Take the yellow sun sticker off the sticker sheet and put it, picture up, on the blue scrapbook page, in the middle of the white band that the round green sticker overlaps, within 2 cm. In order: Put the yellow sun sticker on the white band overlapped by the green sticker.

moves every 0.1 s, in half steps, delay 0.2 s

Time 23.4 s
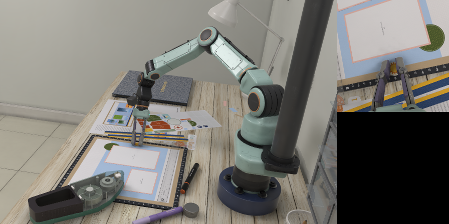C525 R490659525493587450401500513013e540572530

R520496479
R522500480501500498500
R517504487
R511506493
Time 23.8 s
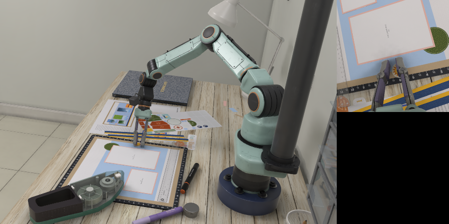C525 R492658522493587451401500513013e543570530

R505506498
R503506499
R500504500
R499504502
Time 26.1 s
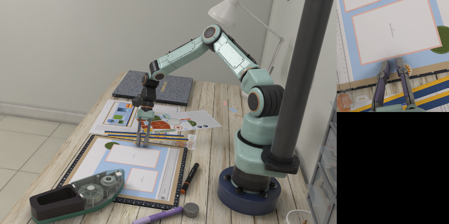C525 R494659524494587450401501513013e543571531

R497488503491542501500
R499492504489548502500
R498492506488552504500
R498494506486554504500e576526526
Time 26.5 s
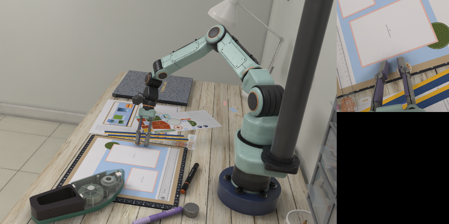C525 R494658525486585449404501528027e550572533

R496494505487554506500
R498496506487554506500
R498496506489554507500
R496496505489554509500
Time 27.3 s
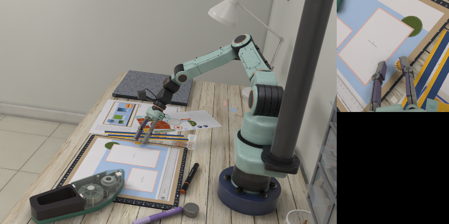C525 R493656526453577456434503575027e571579538

R499502504492554512500
R497502503494554513500
R499502504494554513500
R497504501495554513500
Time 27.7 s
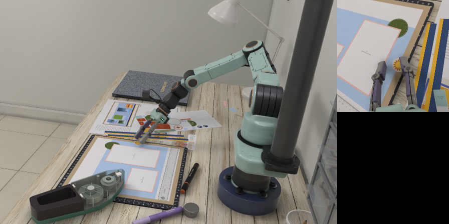C525 R492657527438572468457503590027e580584538

R499506502495556513500e544544494
R498506499497556514500e538548494
R500506500498554512500e532550494
R501506498499548510500
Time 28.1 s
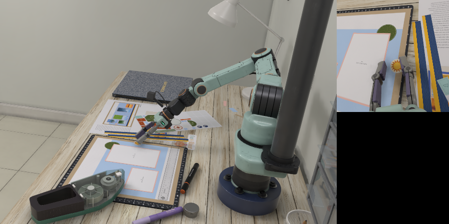C525 R492657527427567486484504599027e587590537

R501506498499540508500
R501504498500528506500
hold
hold
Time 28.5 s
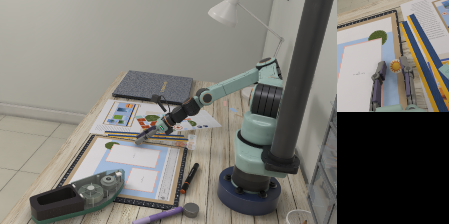C525 R492658527422562504509504600027e590596537

hold
R500500500
hold
hold
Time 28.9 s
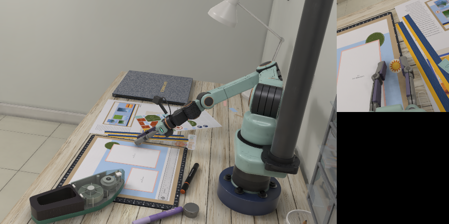C525 R492658527422562508513504599027e590597537

R499502502
R499502504
R499504504
R499504502
R500504500
R500504500
hold
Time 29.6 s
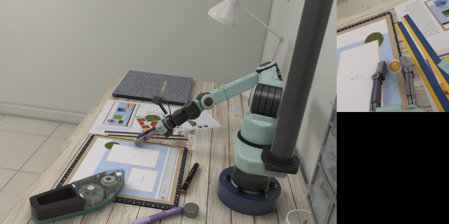C525 R492659527422562508513504599027e590597537

hold
R500502500
hold
hold
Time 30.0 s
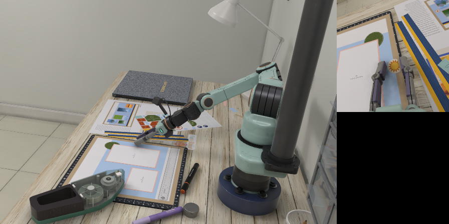C525 R492659527422562508513504599026e590597537

hold
hold
R501502503
hold
hold
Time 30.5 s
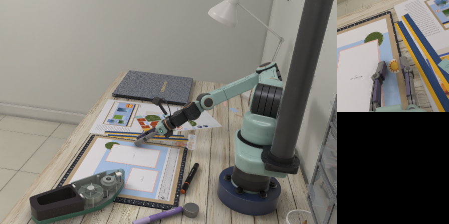C525 R492659527422561508513504599026e590597537

R501502504
hold
hold
hold
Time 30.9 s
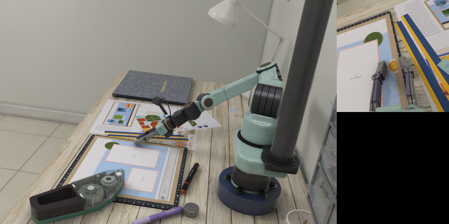C525 R492659528421561508513504599026e590597536

R501500503
hold
hold
hold
hold
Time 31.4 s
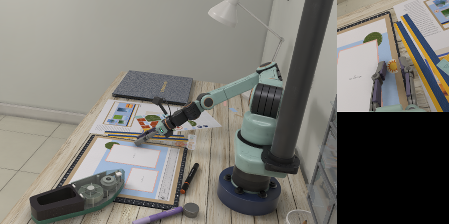C525 R492659528422561508513504599026e590597536

R500498500502500501500
R499496497504500499500
R498494493511500499500
R498496489513500498500
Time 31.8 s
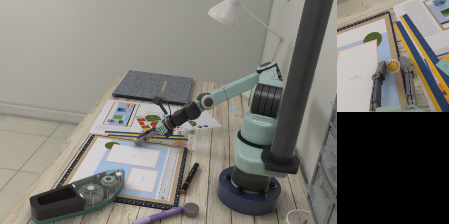C525 R492659528422561508513504599026e590597536

R498500489
R499504491507500498500
R499506496
R501506498
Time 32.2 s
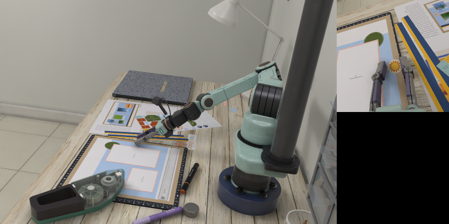C525 R492659527422561512513498599027e589597537

hold
R501504504
hold
R502504507
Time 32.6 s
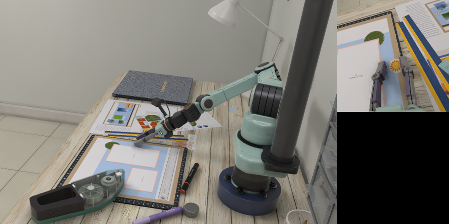C525 R492659526422561512513497599026e589598537

R501504509
R502502511
hold
hold
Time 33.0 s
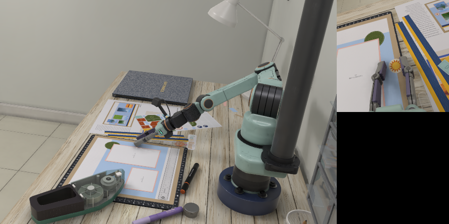C525 R492659527422561512513498599027e589597537

hold
hold
R501498503498500499500
R501496503496500501500
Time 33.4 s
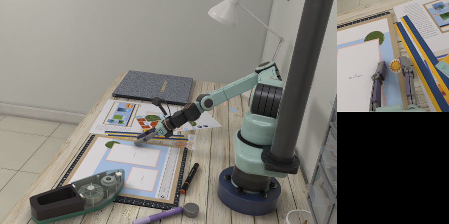C525 R492659528422561512513497599027e589597537

R501494503491500501500
R501494504487500502500
R500496506487500502500
R500500506
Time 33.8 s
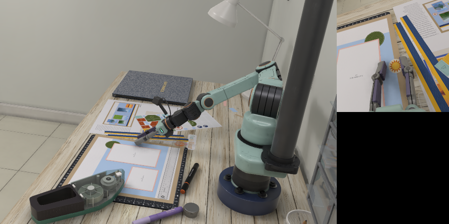C525 R492659528422562510513501599027e590596537

hold
R500502500497500501500
R500502500
hold
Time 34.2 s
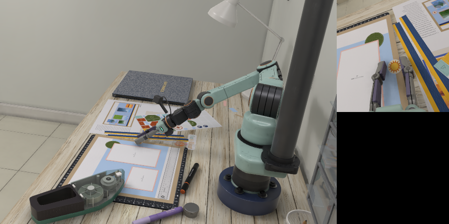C525 R492659529421561507513505599027e590596537

hold
R502502501
hold
R502504501
hold
R500504500
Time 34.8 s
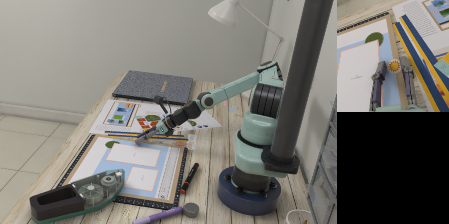C525 R493659529421561507513506599027e591597536

hold
hold
hold
R500498500
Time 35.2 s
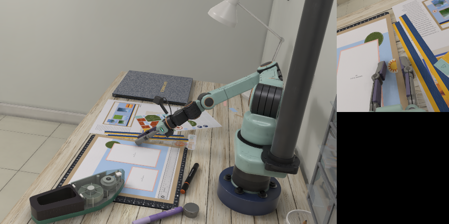C525 R493659529421561507513505599026e591597536

R500496500498500499504
R500494500e503500499
hold
hold
R500500500500500500497
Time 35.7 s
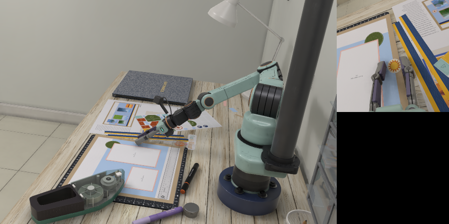C525 R493659529421561507513506599030e591597536

hold
R500502500
hold
hold
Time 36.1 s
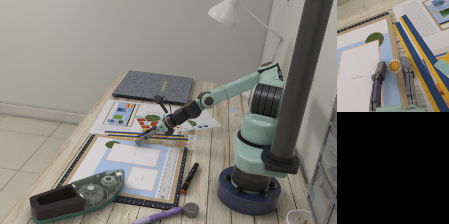C525 R493659529421561507513506599028e591597536

hold
hold
R500502500
hold
R500504500
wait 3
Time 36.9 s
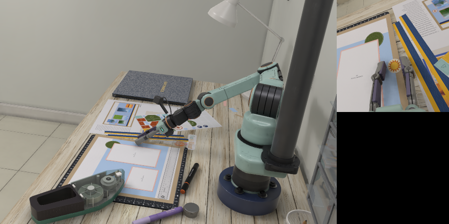C525 R493659529421561507513506599028e591597536

R500502500
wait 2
R500502500503500499500
R500502500504500499500
hold
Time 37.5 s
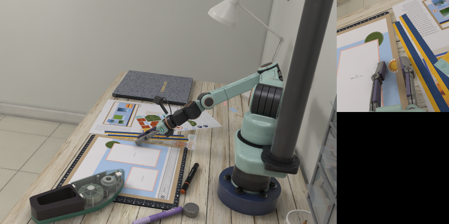C525 R493659529421561507513506599027e591597536

R500502500504500499500
R499502497504500499500
hold
hold
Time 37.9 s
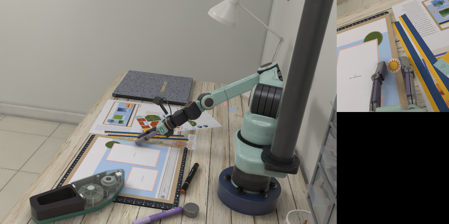C525 R493660529421561508513503599028e591598536

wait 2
R500502500498500499500
R500502500496500501500
R499502502494500500500
R499502502492500499500
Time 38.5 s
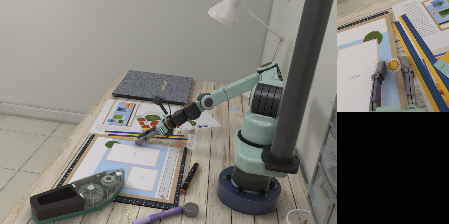C525 R493660529421561509513503599028e591598536

R499502502494500500500
hold
hold
hold
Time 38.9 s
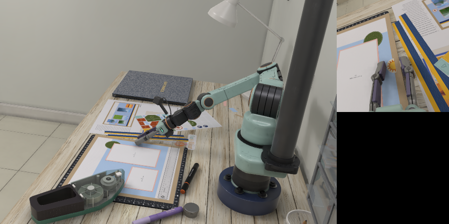C525 R493660529421562507513506599028e591597536

hold
hold
R500500500502500501500
R500500500504500499500
R500500500504496499500
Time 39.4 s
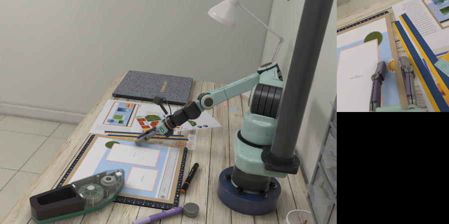C525 R493660529421561506513507599028e591597536

R500500500504490499500
R500502500503486499500
R500502500503484499500
R500502500503484499500
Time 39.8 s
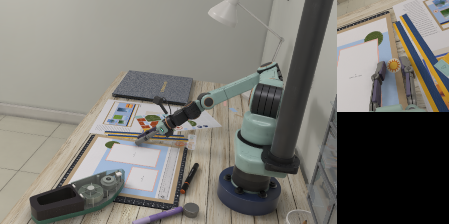C525 R492660529421561505510505599028e591597536

R502502501502484501500
R502502501502482501500
R502500501502484501500
R502500501501488498500
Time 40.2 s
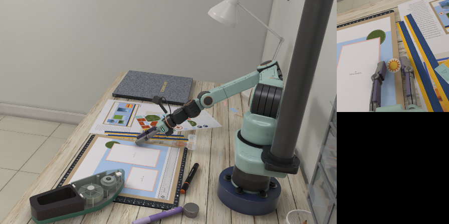C525 R492660529421561499501504600028e591596536

R500498500
R500496500
hold
hold
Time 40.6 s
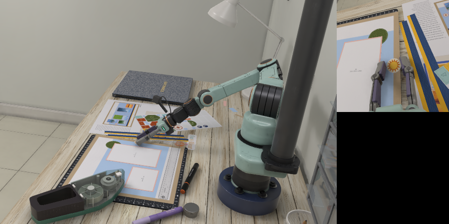C525 R493660529421562495496504600028e590594537

hold
R500498500
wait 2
R499498502502492501500
R501500504502482501500
R503500510502470501500
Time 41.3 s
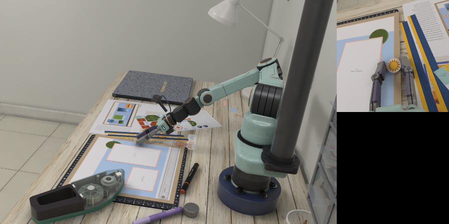C525 R493659529421562495496503600028e590594537

R504500514500460500500
R505500516500452500500e479488506
R507500517500448500500
R507498517500446500500
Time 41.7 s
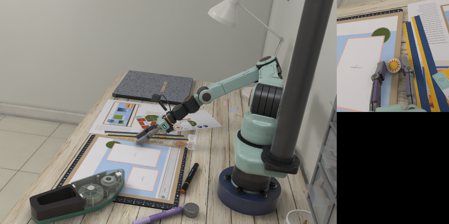C525 R493659530423562484481503598028e588592537

R507498515502446501500
R506500513502446501500
R505500510501446503500
R503500510499448502500
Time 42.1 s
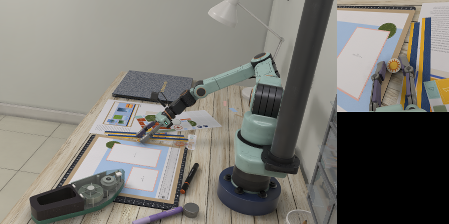C525 R494659533431562463455502589028e582590538

R504498508500448500500
R502498505500448500500
R501498503500446500500
R502500501500446500500
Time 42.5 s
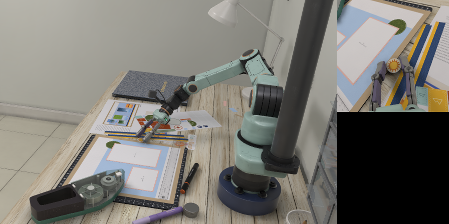C525 R495659534443562446432502574027e572588539

R502500501501446503500
R502500501501446503500
R502498501501446503500
R500498500500446500500
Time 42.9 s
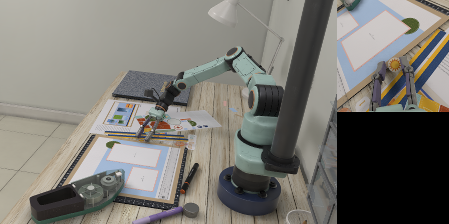C525 R495659534460561432415501552027e559588538

R500500500500448500500
R500500500500456500500
R501500498500464500500
R501500498500476500500
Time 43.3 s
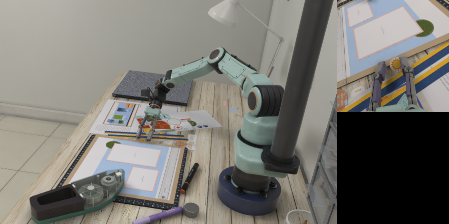C525 R495659535479561424404500526027e546591535

hold
R500500500
hold
hold
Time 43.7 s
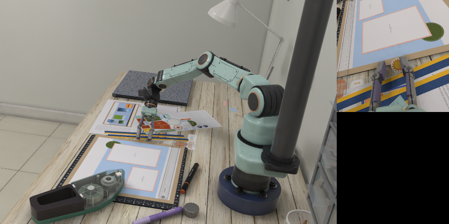C525 R495659534489561422401500514028e542593533

hold
R496500501497500501507
R491500501493500502500
R487502502489500502500
R489502502487500502500
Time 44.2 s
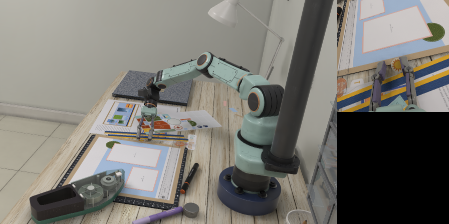C525 R495659535490561421401500513028e541594533

R491504501
R496506501
R498506499
R500508500
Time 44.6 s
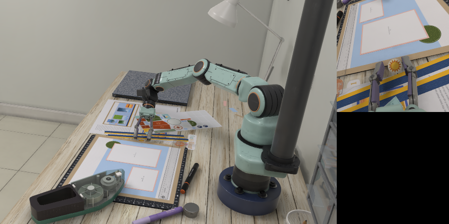C525 R493659535489556418401500513034e539600531

R500506500
R500506500
hold
hold
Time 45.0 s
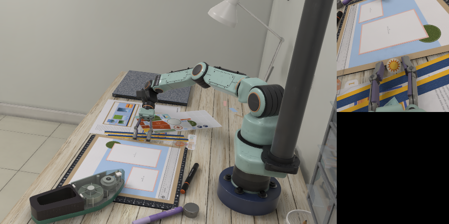C525 R493660535489556418401500513034e538601531

hold
R500502500500500500493
hold
R502500501
hold
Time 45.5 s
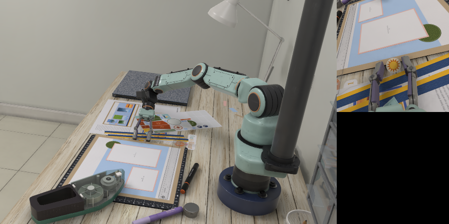C525 R493660535489556418401500513029e538601531

hold
hold
hold
hold
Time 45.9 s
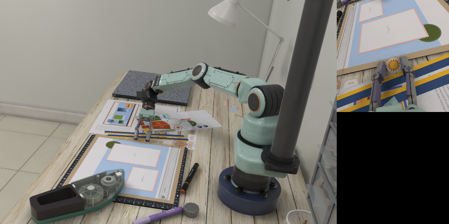C525 R493660535489556418401500513028e538601531

R499500502500504500500
R499498502501506498500
R499496502501510498500
R501492503500510500500
R502488501500510500500
R502486501
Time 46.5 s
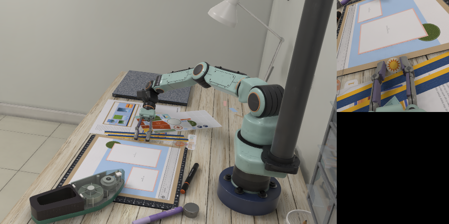C525 R493660535487556418401500516028e540600532

hold
hold
hold
hold
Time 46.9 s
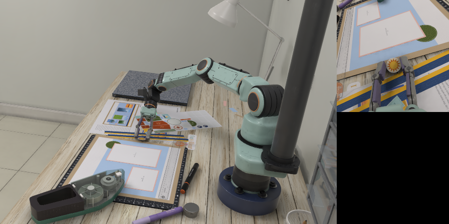C525 R493658535484556419402500520028e542597533

R492494493500502500500
R484488484
R472484469
R460482457500504500500
R447484444500504500500
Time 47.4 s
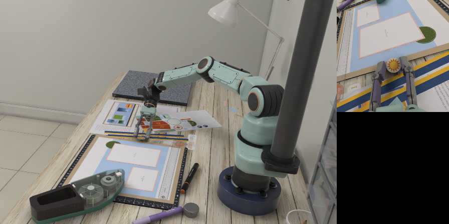C525 R492657534483556419402500521028e542595533

R436486434500506500500
R430490427500506500500
R427492424500506500500
R427496424500508500500
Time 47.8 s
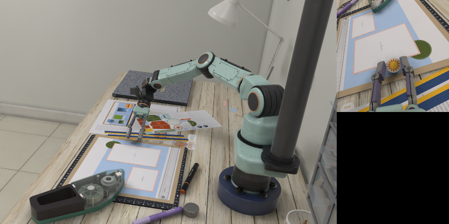C525 R484655526481556419403500523028e541592533

R427500424
R427504424500508500500
R427508424
R431514430500506500500
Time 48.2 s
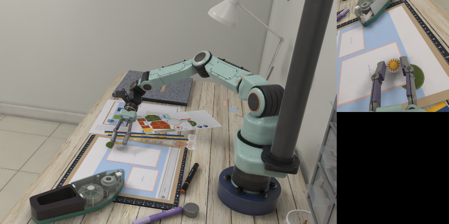C525 R473655514479556420403500526028e536592530

R439518437500506500500
R454520450
R466520463
R480516478
